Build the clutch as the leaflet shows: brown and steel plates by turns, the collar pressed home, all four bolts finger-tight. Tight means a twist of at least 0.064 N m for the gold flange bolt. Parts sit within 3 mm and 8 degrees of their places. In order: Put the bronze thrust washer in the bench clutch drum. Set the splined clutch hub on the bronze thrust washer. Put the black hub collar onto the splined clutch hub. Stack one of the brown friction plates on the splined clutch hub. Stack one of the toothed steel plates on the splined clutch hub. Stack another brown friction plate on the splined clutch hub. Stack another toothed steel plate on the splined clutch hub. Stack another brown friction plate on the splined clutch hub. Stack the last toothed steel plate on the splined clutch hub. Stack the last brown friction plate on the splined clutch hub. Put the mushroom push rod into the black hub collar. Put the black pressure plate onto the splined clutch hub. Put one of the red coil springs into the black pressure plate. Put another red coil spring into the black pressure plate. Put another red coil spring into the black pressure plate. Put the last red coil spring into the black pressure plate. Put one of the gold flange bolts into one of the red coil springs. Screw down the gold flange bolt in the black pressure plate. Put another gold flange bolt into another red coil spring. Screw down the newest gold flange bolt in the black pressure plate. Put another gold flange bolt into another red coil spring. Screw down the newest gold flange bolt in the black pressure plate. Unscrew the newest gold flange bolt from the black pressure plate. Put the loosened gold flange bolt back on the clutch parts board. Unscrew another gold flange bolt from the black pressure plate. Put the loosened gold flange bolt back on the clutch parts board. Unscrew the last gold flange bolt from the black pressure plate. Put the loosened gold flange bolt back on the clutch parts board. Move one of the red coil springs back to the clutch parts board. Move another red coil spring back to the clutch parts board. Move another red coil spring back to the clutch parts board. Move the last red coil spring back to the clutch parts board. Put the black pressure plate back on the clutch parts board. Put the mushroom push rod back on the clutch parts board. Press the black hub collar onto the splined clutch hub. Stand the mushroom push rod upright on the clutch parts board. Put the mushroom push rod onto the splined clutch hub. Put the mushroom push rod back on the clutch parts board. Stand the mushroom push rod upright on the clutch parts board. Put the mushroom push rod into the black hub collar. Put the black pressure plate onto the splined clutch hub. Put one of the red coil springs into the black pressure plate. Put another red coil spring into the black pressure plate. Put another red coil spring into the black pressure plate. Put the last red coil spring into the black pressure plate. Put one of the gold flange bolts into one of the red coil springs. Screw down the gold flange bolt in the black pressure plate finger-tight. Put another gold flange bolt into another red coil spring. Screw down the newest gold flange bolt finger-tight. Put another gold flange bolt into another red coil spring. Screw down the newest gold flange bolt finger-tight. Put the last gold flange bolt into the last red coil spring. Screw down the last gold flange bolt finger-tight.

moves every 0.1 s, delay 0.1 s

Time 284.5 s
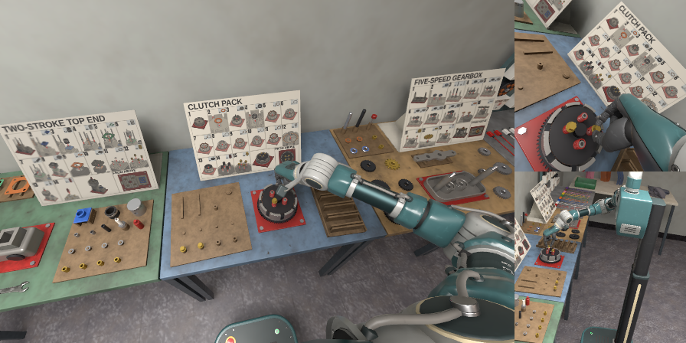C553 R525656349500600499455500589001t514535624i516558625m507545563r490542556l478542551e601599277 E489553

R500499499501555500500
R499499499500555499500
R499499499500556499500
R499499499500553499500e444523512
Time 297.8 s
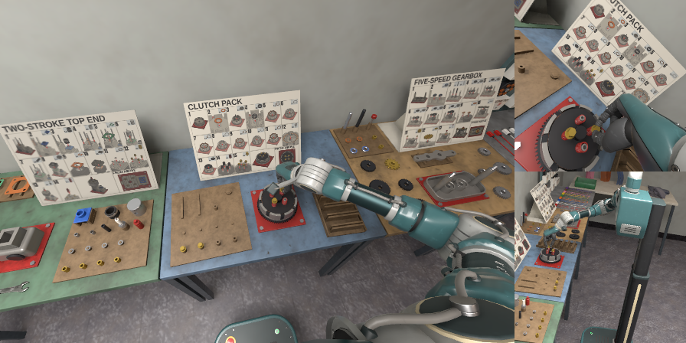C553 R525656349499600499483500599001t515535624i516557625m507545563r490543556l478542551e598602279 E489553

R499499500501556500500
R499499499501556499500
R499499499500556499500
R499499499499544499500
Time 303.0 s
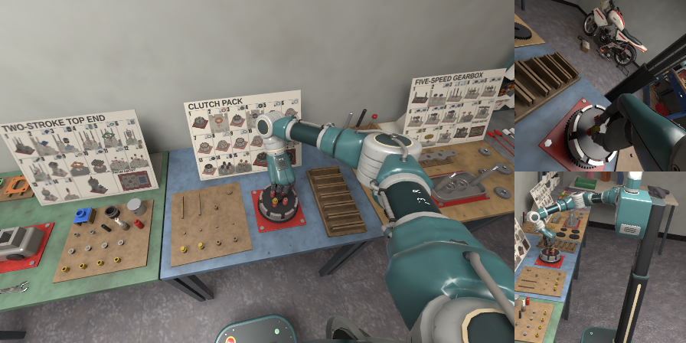C553 R526656348500600500518500402002t514533624i516557626m507544574r490540566l479539559e567583315 E489553

R499500499501550500500t502513496i502489495m500500497r500500497l501500497
R499500499501554501500m500500497r500500497
R499500499501555501500m500500497r500500497l501501497e539505479
R499500499501556501500m500500497r500500497
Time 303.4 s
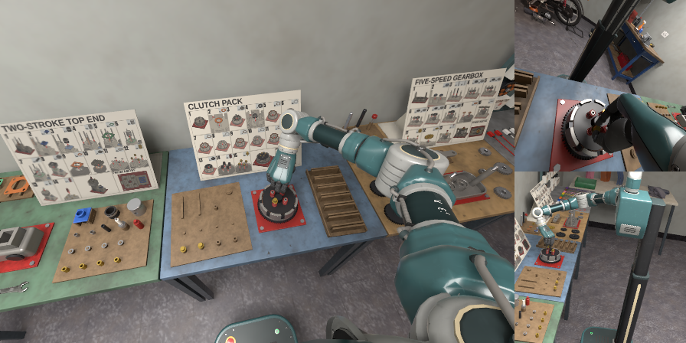C553 R525656349501600500443501418000t514535624i517557625m507544570r490540562l479540556e580585308 E489553

R499500499501556501500t503510497m500500497r500500497l500500498
R499500499501555501500m500500497r500500497l500500498e541497470
R499500499501554501500
R499500499501549501500m500500497r500501497l500501498
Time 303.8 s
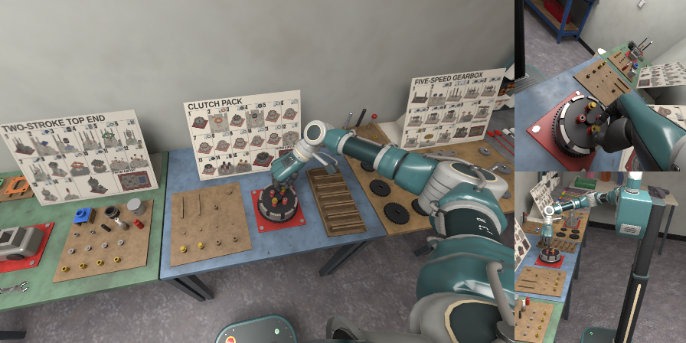C553 R525656349501600500401501486001t515535624i517557625m507544567r490540559l479540553e596584296 E489553

R499500499501543501500
R500500499501539500500m500500497l500501498
R499500498501537500500t502511497m500501498r499501499
R499500498501535501500e508508485
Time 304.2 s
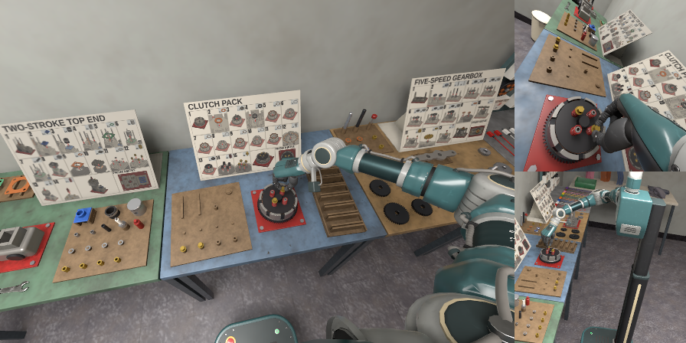C553 R525656349501600500410501544001t515535624i517557625m507545563r490541557l478541551e604581289 E489553

R498500498500535501500e504523480
R498500498500539500500t503511497r500502499e497535478
R498500499500543500500e489544477
R499500499501547500500
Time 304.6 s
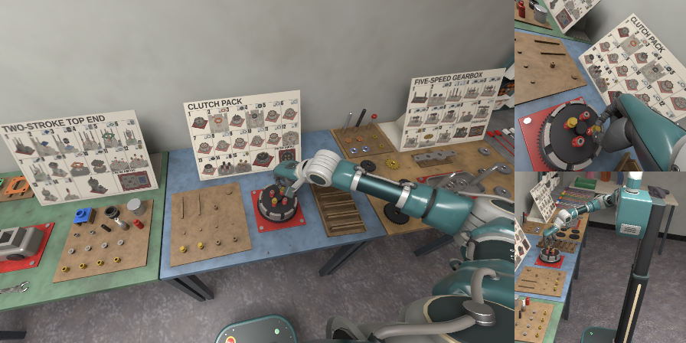C553 R525656349500600499448501585001t514535624i517557625m507545563r490543556l478541551e603594280 E489553

R500500499501552500500
R499499500501555500500
R499499499500556500500
R499499499500557499500
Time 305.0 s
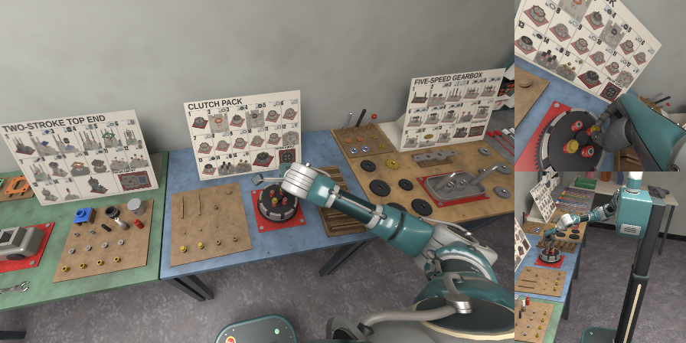C553 R525656349499600500524500597001t515535624i517557625m507545563r490543556l478541551e589611278 E489553

R499499499500557499500
R498499499500544499500
R498499498499521499500
hold
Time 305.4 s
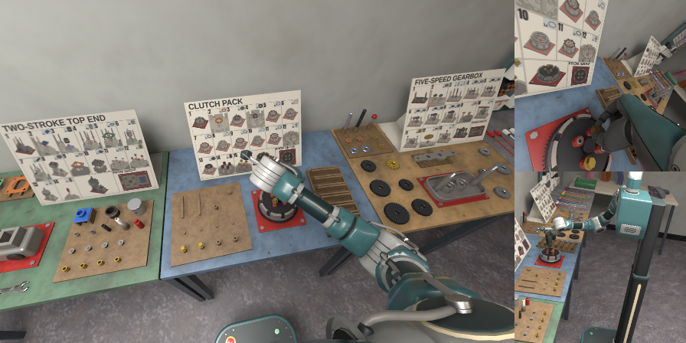C553 R526656349500600501575500566001t514535624i517557625m507545563r490543556l478541551e572621281 E489553

Rt505512496i501490496
hold
hold
Rt502511497
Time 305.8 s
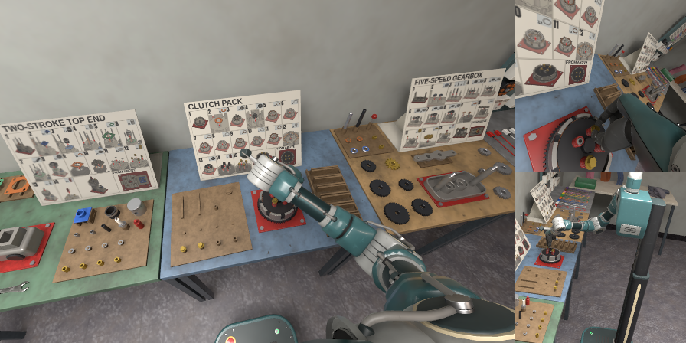C553 R525656349500600500575500566001t516535624i516557625m507545563r490543556l478541551e571621281 E489553

R498499500
hold
hold
R499498499501498500500t502508498i501492498
R499498499501492500500t500503499i500497499
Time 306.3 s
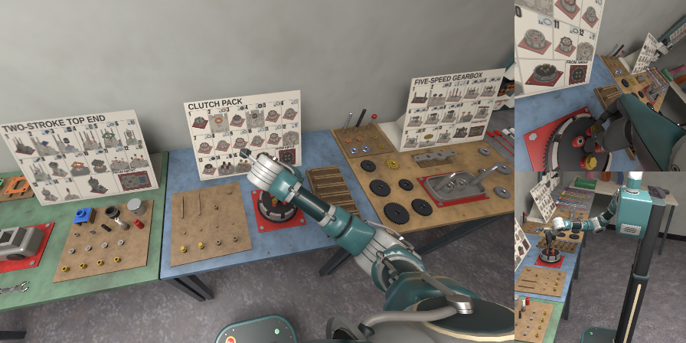C553 R525656349500600500575500567001t516535624i516557625m507545563r490543556l478541551e571621281 E489553

R499498499500474500500t500499500i500501500e530488496
R499498500500456500500t500499500
R500499499500448500500t500498500i500501500
R500499498500446499500t500498500i500502500e551464493
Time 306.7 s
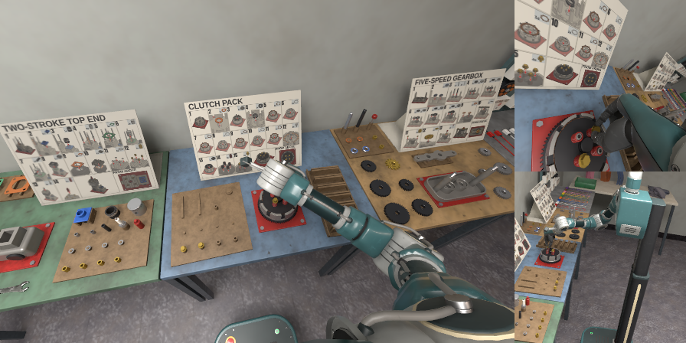C553 R525656350500600500546500589004t516533625i516559625m507545563r490543556l478541551e582616279 E489553

R500499497500446499500t499497500i499504500
R499499498499446500500
R499500498499449501500m500500502r500499502l500499501e528460507
R499500498500453501500i500501500m500501504r500496503l501497503e521454517
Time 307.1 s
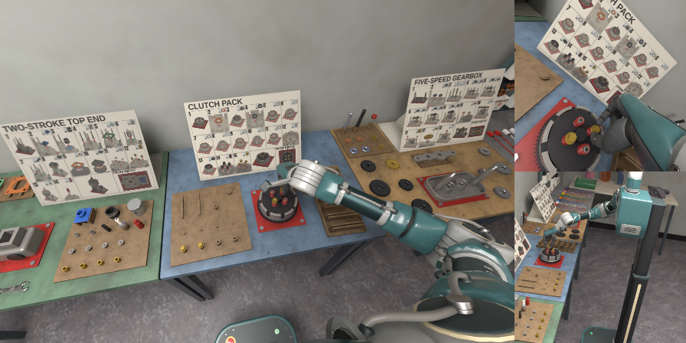C553 R525656349501600500469501595009t515530625i515562625m507545563r490543556l478541551e599601278 E489553

R500500499500458501500i500501500m500499504r500499505l501498505e513453523
R501499500500462500500m499498507r500499504e505460523
R501499499499465500500m499499506r500501505
R501499499499465500500m499501504l500500502
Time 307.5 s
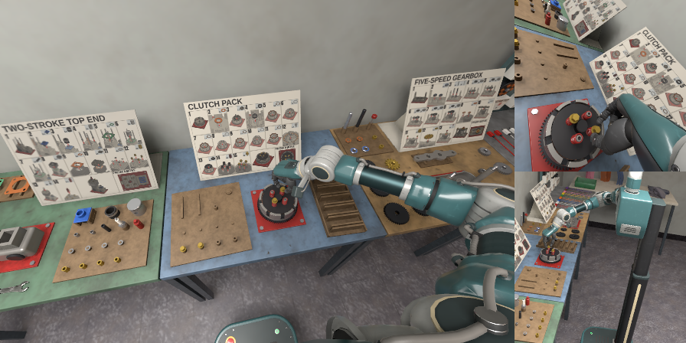C553 R525656349501600501415501552009t515530625i515564626m506543570r490541561l479539556e605581288 E489553

R500500498499463500500m500500502r500500503
R499499499500461501500m500500502l500500502
R498499499500457501500r500500502
R498499499500451500500m500500502r500499501l500500502e470505526
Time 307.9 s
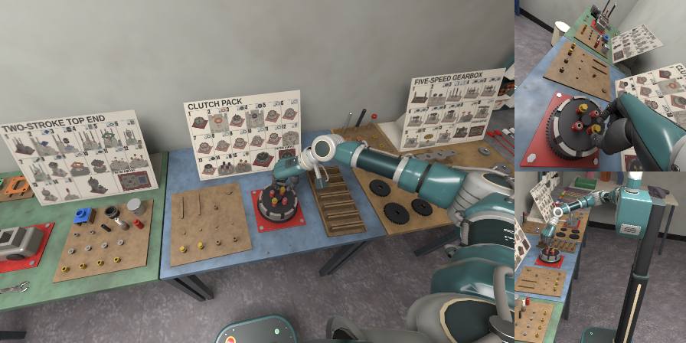C553 R525655349500600500400500499009t515530625i515564626m506544573r490541565l479539558e598584294 E489553

R499499499500447499500m500500501r500499501
R499499499500446499500
R500500498499446499500
R500499498500446498500
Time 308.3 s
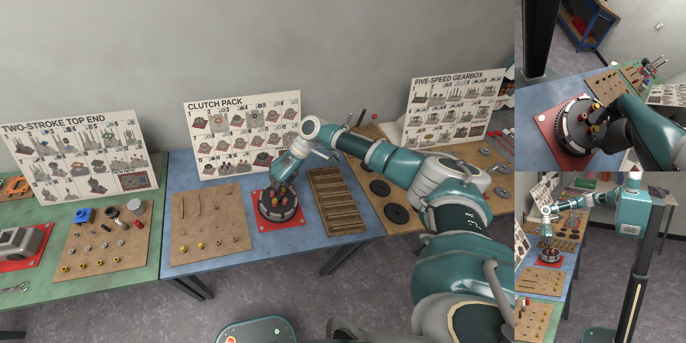C553 R525656349499600501422500437009t515530625i515564626m506544574r490540566l478539559e586585304 E489553

R500500499500446498500e458493524
R500500499500446498500
R501500500501445498500
R501500499501446498500
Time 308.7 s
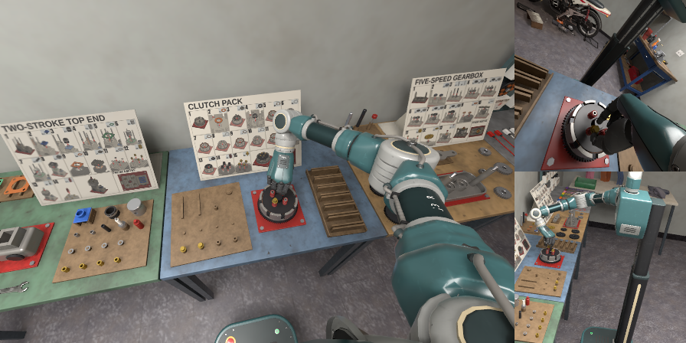C553 R525656348498600500501500400009t515530625i515564626m506544574r490540566l478539559e568583314 E489553

R500500499500462498500
R500500499500483498500
hold
hold
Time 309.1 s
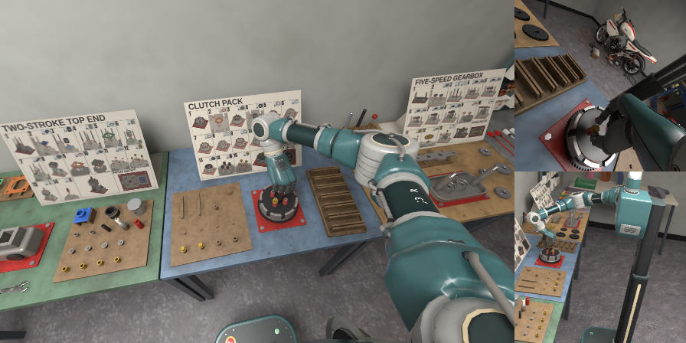C553 R526656348499600500544500410009t515530625i515564626m506544574r490540566l478539559e565582316 E489553

hold
hold
R499499499501501500500t500505500i500496500
R499499499501503500500t500506500i501495500
R500500499500505500500t500506500i501494500
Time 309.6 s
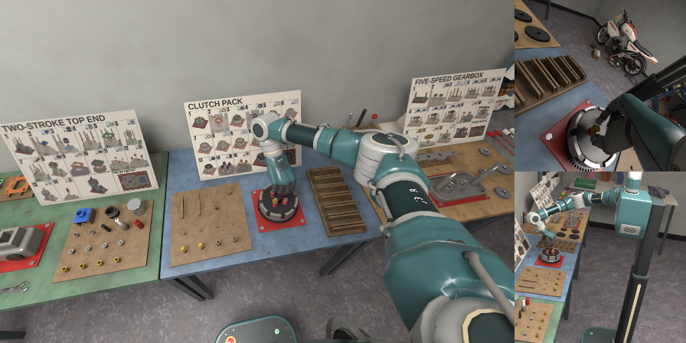C553 R525656349500600500544500410006t515532625i515562626m506544574r490540566l478539559e565582316 E489553

R500500499500508500500t500506500i501494500
R499500499500517500500t500503499i500497499e502500499
R499500498500529500500t501507497i501494497m500500499r500500499l501500499
R499500498500541500500t501511496i501490496m500500497r500500497l501500497
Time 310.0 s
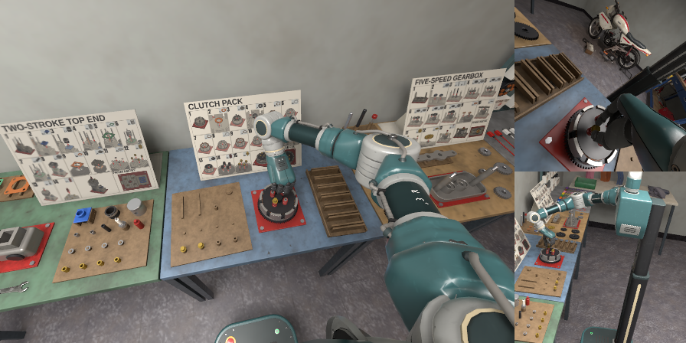C553 R525656349500600500530500405001t515535625i516559626m506544574r490540566l478539559e565582316 E489553

R499500499501550501500t502512496i502489496
R499500499501554501500i501490497m500500497r500500497l501500497e533505484
R499499499500555501500m500500497r500500497l501501497
R499500499500555501500m500500497r500500497
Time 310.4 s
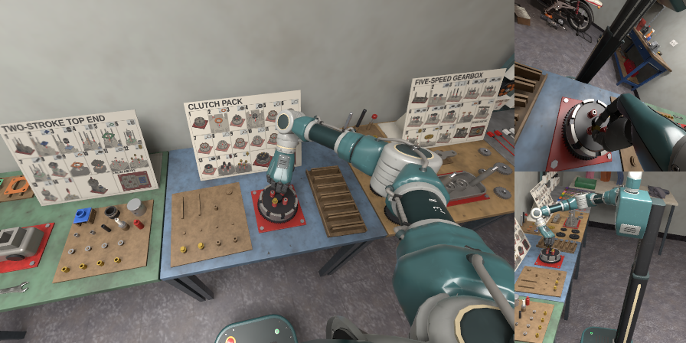C553 R525656349500600500453501412000t515536624i516558625m506544571r490540562l479539556e579585308 E489553

R499500499501554501500m500500497r500500497l500500498e542501473
R499500499501554501500m500500497r500500497l500500498
R498500499501554501500
R498500499501549501500m500500497r500501498l500501498
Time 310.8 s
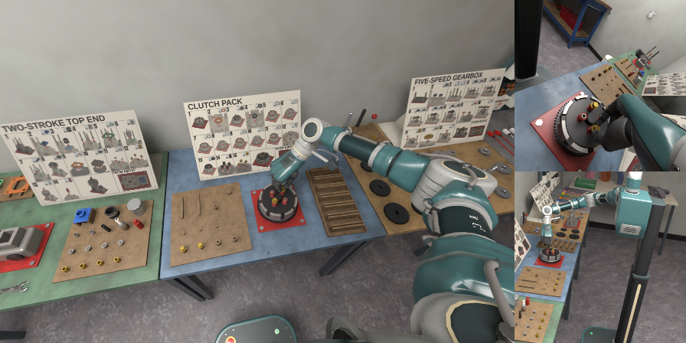C553 R525656349501600500403501474000t515536624i516558625m506544567r491540559l479540553e596585296 E489553

R499500499501543501500e523489482
R499500499500540500500m500500497l500501499
R499500499500537500500m500501498r499501499l500501499
R498500499501535501500e509508484
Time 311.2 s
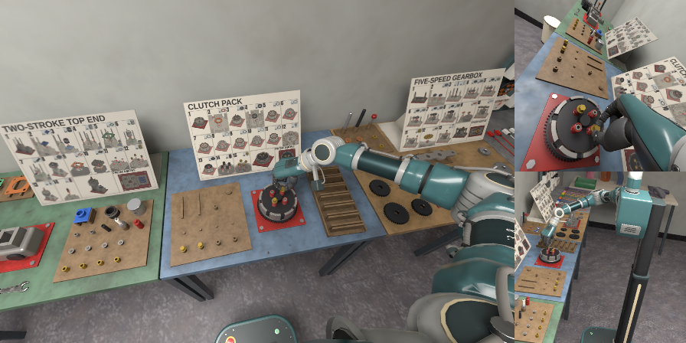C553 R525656349501600500405501530000t515536624i516558625m506544564r491541557l479541551e603581291 E489553

R498500499501535501500e505523479
R498500499500538501500r500502499e499534477
R498500499500541500500e490544476
R499500500501546500500e482548478
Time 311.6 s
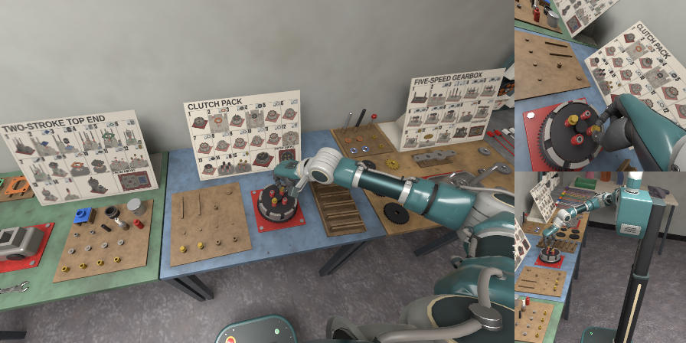C553 R525656349500600500433500574001t514535624i516557625m506545563r490542556l478541551e604589283 E489553

R499500500501551500500
R499499500501543500500
R499499500500522500500
R499499500500506499500
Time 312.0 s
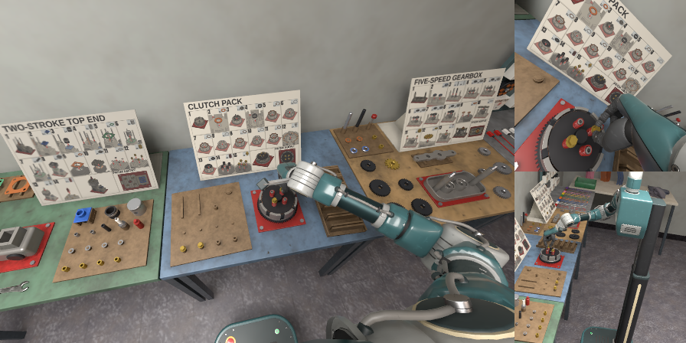C553 R525656350499600501496499600001t513535624i516557625m506545563r490543556l478541551e595607277 E489553

R499499500500501499500
Rt504512496i501492497
R499499499500499499500t502506498i500496498
R500499499499496499500t499500500i500499500
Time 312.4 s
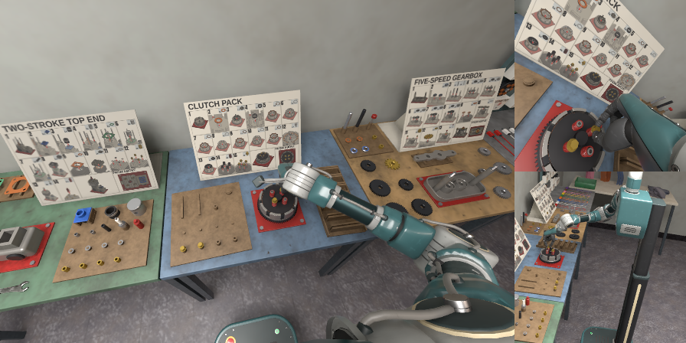C553 R525656349500600501498499600001t514535624i516557625m506545563r490543556l478541551e594608277 E489553

R500499499499484499500t500499500i500501500
R499499499499465499500t500499500i500501500
R500499498499455500500t501499500i500502500
R500499498500456500500t500498500i499503500e520464511
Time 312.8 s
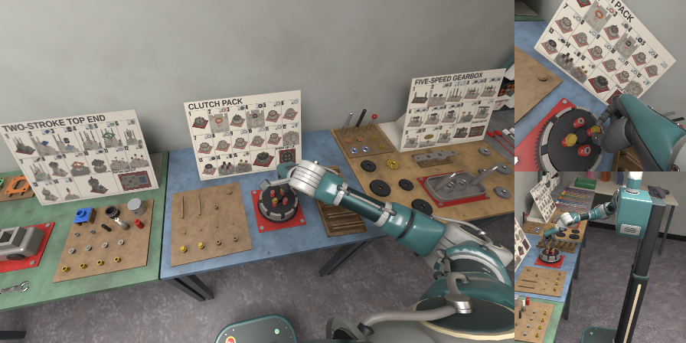C553 R525656349501600500464501593005t514532625i516559625m506545563r490543556l478541551e601599278 E489553

R500500498500459500500t500496500i499505500m500498503r500499504l500500502
R500500499499461500500m500499503l500499503
R500499499499461500500t501499500m500499507r500498507l501498506
R500499499499460500500m500500505l500499503
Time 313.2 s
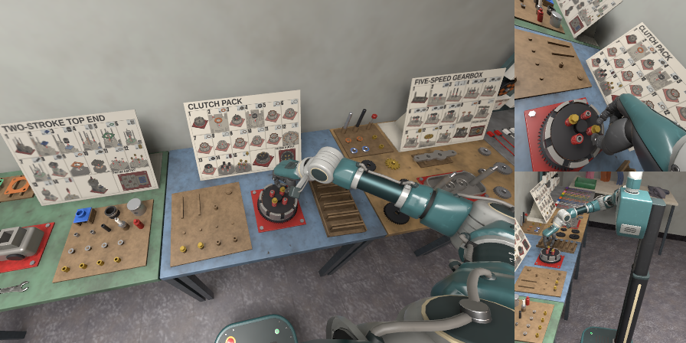C553 R525656349501600500417501556010t514529625i515564625m506544566r490542559l478541553e604589284 E489553

R499499499499458500500r500501503
R498499498499456501500m500500502r500500502l500500502
R498499498499453501500m500500502r500500502
R499500498499449500500m500500502r500499502
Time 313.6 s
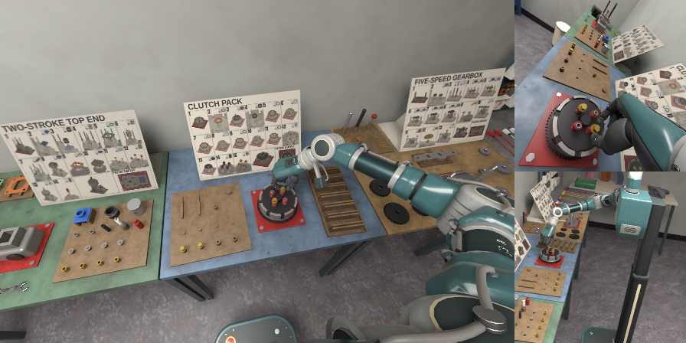C553 R525656349501600500400501505010t515530625i515565625m507544570r490541564l478540556e599590290 E489553

R499500498500448499500m500500502l500500502
R499501498500450499500m500500502
R499500498499467499500
Rl501499501
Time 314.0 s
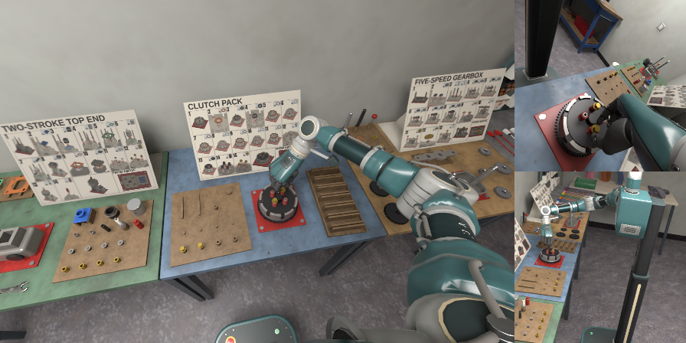C553 R525656349499600501427500431009t515530625i515565625m507543573r490540566l478540559e583591303 E489553

hold
hold
hold
hold
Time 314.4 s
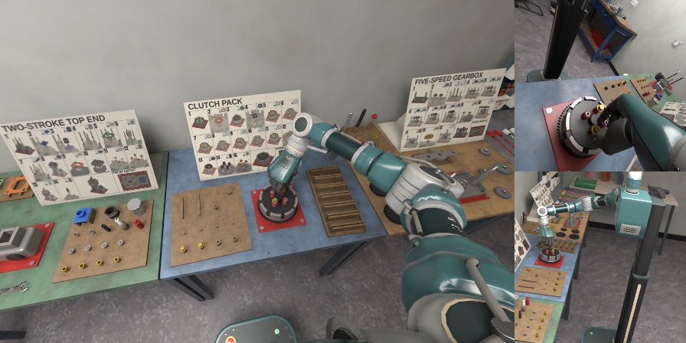C553 R525656349500600500430500428009t515530625i515565625m507543574r490540566l479539560e582591303 E489553

Rt500506500i500495500
R500499499500502500500
R500499499500505500500t500506500i500495500
R499500499500508500500t500501500i500495500
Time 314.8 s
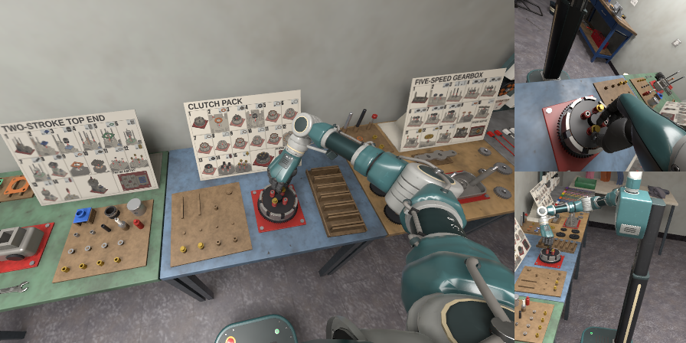C553 R525656349500600500429500430003t515534625i515560626m507543574r490540566l479539560e583591303 E489553

R499500498501517500500i501495500
R499500498501528500500t501506498i501495498e522499485
R500500499500538500500t502516495i502489496m500500498r500500498l500501498
R500500499500544501500t503523491i503483492m500500497r500500497l501500497
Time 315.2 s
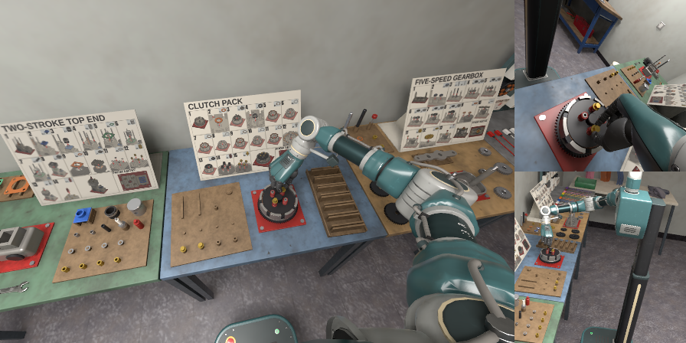C553 R525656349501600500410501456001t514534625i516558625m507543574r490540566l479539560e591591296 E489553

R499500499501546501500t504523491i503481492m500500497l501500497
R499499499501545501500i503480491m500500497r500500497l501500497
R498499499501537501500m500500497r500500497
R498499499501529501500m500500497r500500497l500500498
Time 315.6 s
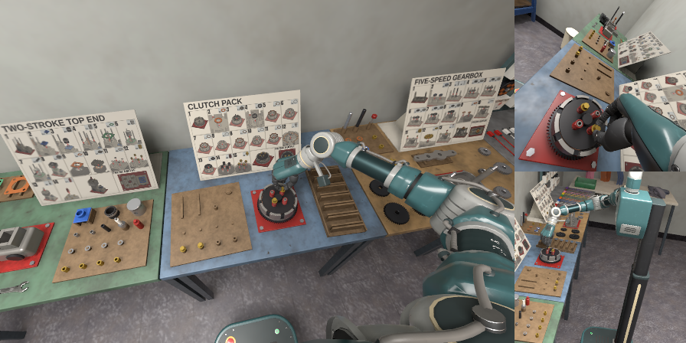C553 R525656349500600500402500520000t514537624i516558625m507544570r490540562l479539556e601590287 E489553

R498499499501525500500m500500497r500500497l500500498e509494492
R499499499500524500500
R499499499500524500500m500500497r500501497l500501498
R498499499500524500500
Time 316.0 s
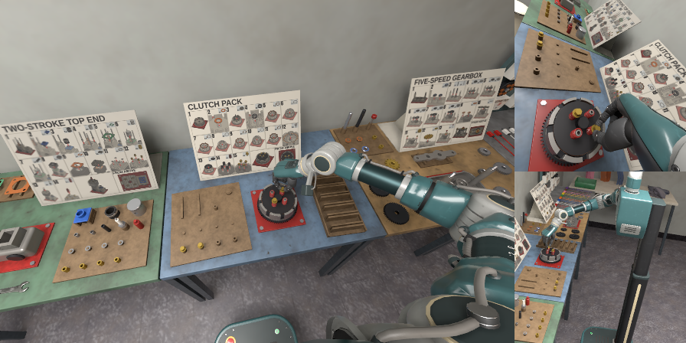C553 R525657349500600500416500554000t514536624i516557625m507544566r491540559l479539553e604589283 E489553

R498499499500524500500t505522492i503481492m500500497
R499499499501524500500m500501498r499501499l500501499
R499499499501525500500
R499499500501525500500t508522491r499501499l500501499
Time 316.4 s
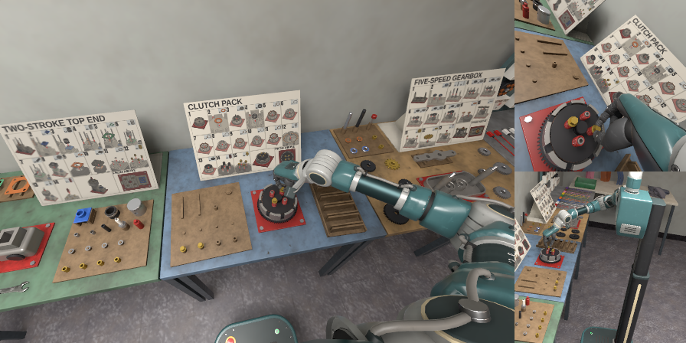C553 R525657349500600500440500580000t512536624i516557625m507545563r490541557l479541552e603594280 E489553

R499498500500525500500
R499498500500523500500
R499498500501514500500
R499498500501505500500t511523492i503483493r500501500
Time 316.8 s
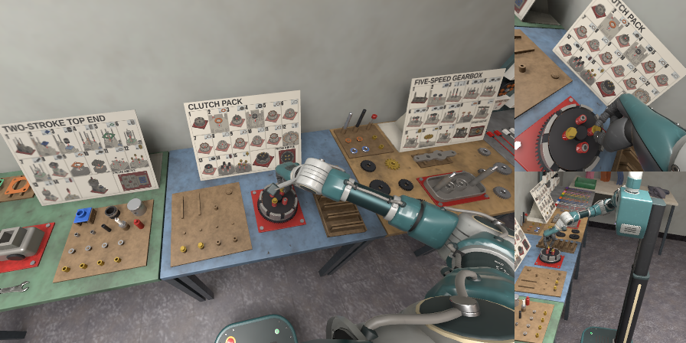C553 R525657349500600500467500595000t510536624i516557625m507545563r490542556l478541551e601599279 E489553

hold
hold
Rt506512497i501491497
R499498499t500500499i500499500r500499500
R500497499t500499500i500501500
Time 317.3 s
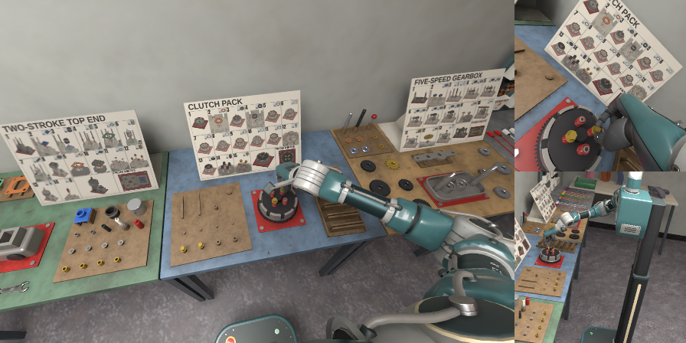C553 R525657349500600500471500596001t510535624i516557625m507545563r490543556l478541551e600600279 E489553

R500496499t501499500i500502500
R499493498t501499500
R499491498t501498500i500503500
Rt502496500i499504500m500498503r500500503l500500502
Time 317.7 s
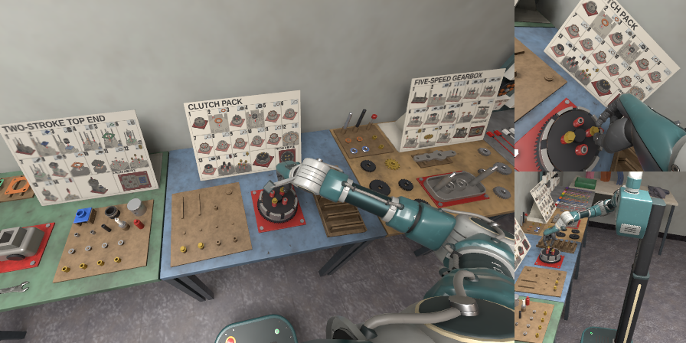C553 R525654349500600501472499596004t510533624i516559625m507545563r490542556l478541551e600599279 E489553

Rt503497500i499504500m500497505r500499504l500499503
Rt503498500i499503500m499499507l501498506
R499499499t503499500r500499506
R497498497500498500500t502498500i500503500l500500503
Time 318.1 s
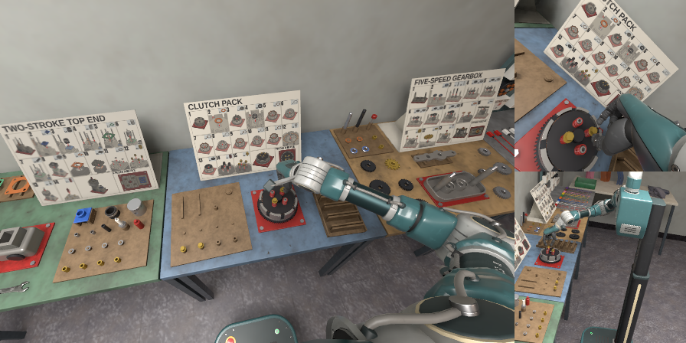C553 R525654349500600500472500596009t513529624i515564625m506543570r490540561l479539557e601599279 E489553

R487491491500489500500m500500502r500500504l500500502
R475486483500479499500m500500502r500500502l500500502
R464491476500475499500m500500502
R458501473499475500500m500500502r500500501e490502512
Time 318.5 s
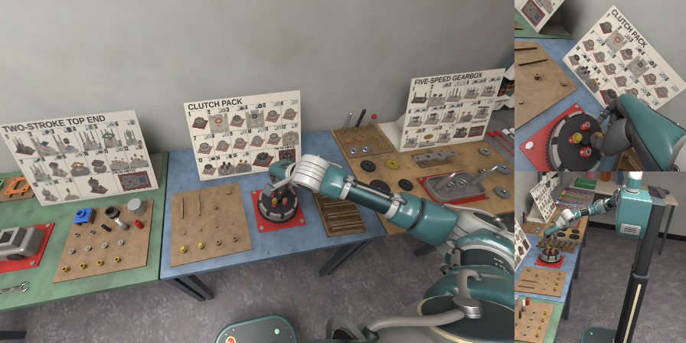C553 R515650344501600501448500586012t514528624i515566625m506543572r490540566l478539559e600598282 E489553

R457505472499476500500
R457505472500476500500m500501502
R457506471500476500500
R457506471500476500500
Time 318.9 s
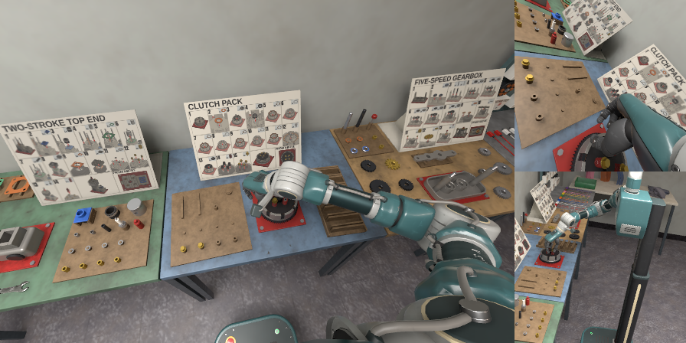C553 R497652332501600500421501562012t514528624i515566625m506543574r490540566l478540559e592601287 E489553

R457505472500476500500
R457506472500475500500
R457506472499475500500
R458505472499476500500
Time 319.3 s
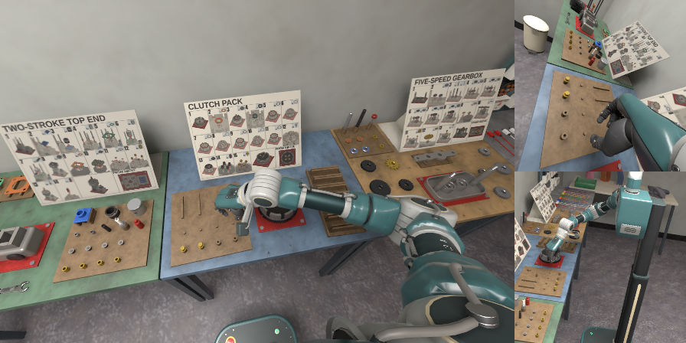C553 R481655322501600500406501533012t514528624i515566625m506544574r490540566l478540559e584604292 E489553

R458505472500476500500
R459507472500476500500
R465512476500476500500
R473516481500478501500
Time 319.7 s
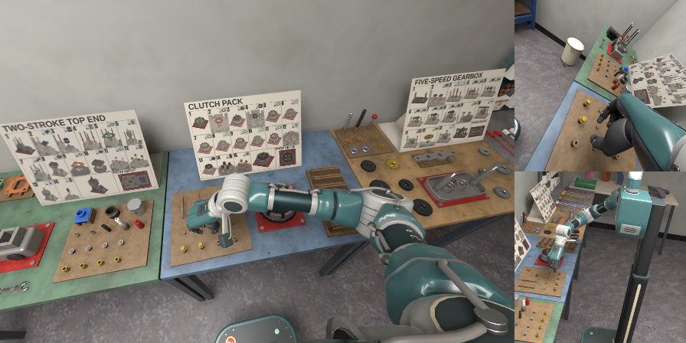C553 R462659310501600500400501493012t514528624i515566625m506544574r490540566l478540559e565607301 E489553

R485511490500487501500
hold
R500499499500499500500
hold
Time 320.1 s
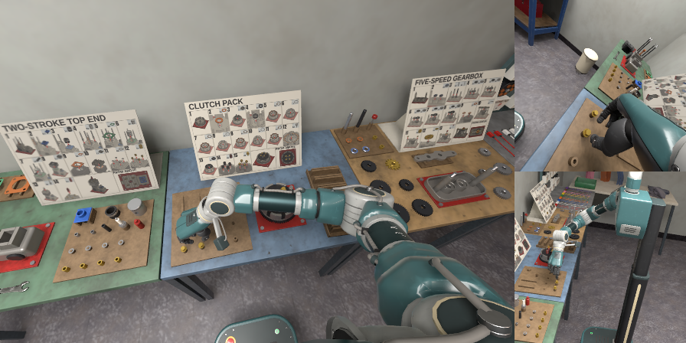C553 R458661307500600500402500481012t514528624i515566625m506544574r490540566l478540559e561607302 E489553

hold
hold
R499500499
hold
R500501499
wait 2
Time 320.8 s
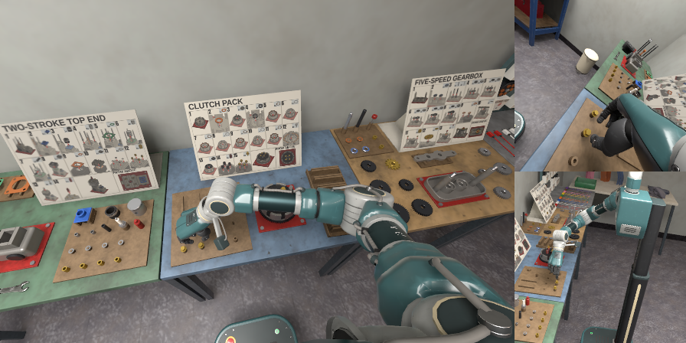C553 R458662307500600500402500481012t514528624i515566625m506544574r490540566l478540559e561607302 E489553

hold
R499513498500501500500
R498525498e497506496
R499525498
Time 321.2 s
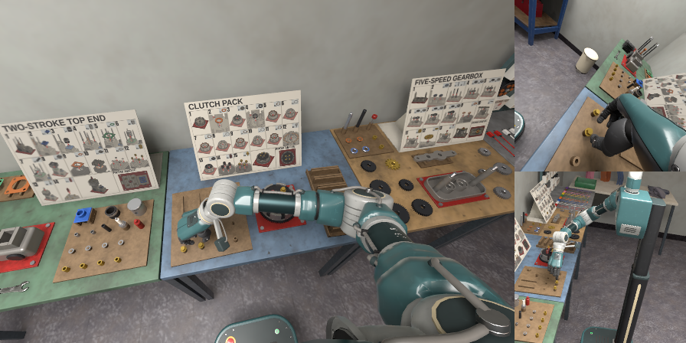C553 R458667307500600500402500481012t514528624i515566625m506544574r490540566l478540559e560609301 E489553

R499516500
R499508499
hold
hold
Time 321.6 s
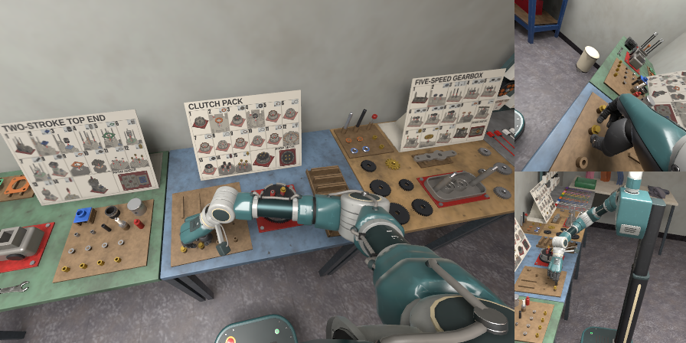C553 R458671307500600500402500481012t514528624i515566625m506544574r490540566l478540559e560610300 E489553

hold
Rt501505500i500496500
hold
Rt500505500i500496500
Rt500504500i500496500
Rt500504500i500496500
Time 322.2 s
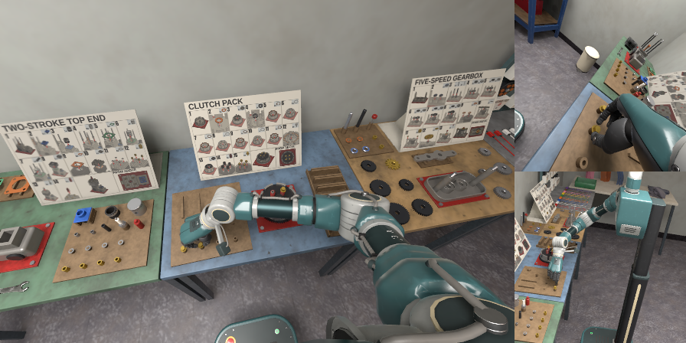C553 R458671307500600500402500481005t515533624i516562625m506544574r490540566l478540559e560610300 E489553

Rt500504500i500496500
Rt500499500i501495500
Rt500502499i500498499
Rt501507498i501495498m500500498r500500498l501500499
